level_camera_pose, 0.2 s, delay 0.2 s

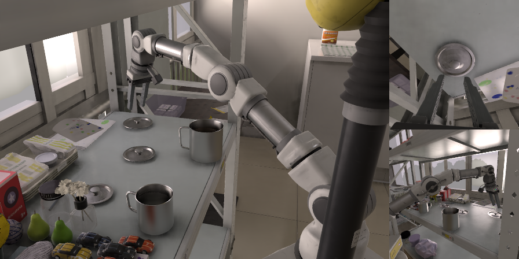R -200 410 1111, -22 94 27, -77 0 -64, 39. Camera 485, 0 41 91, 100 0 0
R450603528478594527423500436039

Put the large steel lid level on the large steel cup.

R451609528478594527423500436039
